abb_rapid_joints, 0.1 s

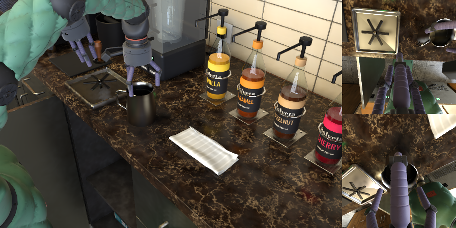R joints -22 30 26 70 -21 63 35, 565 -1 121, 0 0 -100, -3 -100 0, 100. L joints -16 4 10 114 -33 46 68, 474 139 195, 26 0 -96, 51 -85 14, 33. Torso joints 323. Camera 35 -782 681, 53 62 -58, 76 -65 0
T_ROB_R: MoveAbsJ [-22.0,30.1,25.9,69.9,-21.0,63.4,34.7], vmax, fine, tool0;
T_ROB_R: g_MoveTo 99.9;
T_ROB_L: MoveAbsJ [-16.2,4.2,10.5,114.1,-33.1,46.1,67.6], vmax, fine, tool0;
T_ROB_L: g_MoveTo 32.9;
Set_torso [323.3];

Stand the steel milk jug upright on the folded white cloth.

T_ROB_R: MoveAbsJ [-21.0,31.3,27.5,70.4,-21.9,60.0,35.3], vmax, fine, tool0;
